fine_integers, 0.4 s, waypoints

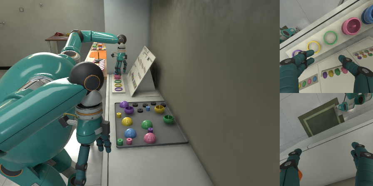R 250 -480 168, 0 0 -100, 36 93 0, 126, tips 0 -75 146, 12 74 147, -12 74 147. L 384 553 104, 0 1 -100, 55 84 1, 63, tips 0 41 145, 12 -40 147, -12 -40 146. Base. Camera 301 -908 543, 14 91 -38, 99 -14 2
24995,-48027,16797,-5787,-30849,32,12610,0,-7490,14558,1152,7367,14672,-1152,7367,14672,38357,55341,10420,-8933,-30073,-110,6318,0,4066,14546,1152,-3957,14657,-1151,-3967,14649,0,0,0

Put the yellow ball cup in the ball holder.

24985,-48038,16791,-5787,-30851,22,12610,0,-7487,14560,1151,7360,14675,-1152,7360,14675,39712,40747,10222,-8936,-30078,1,6359,0,4093,14547,1152,-4039,14659,-1151,-4037,14651,-5,8,0
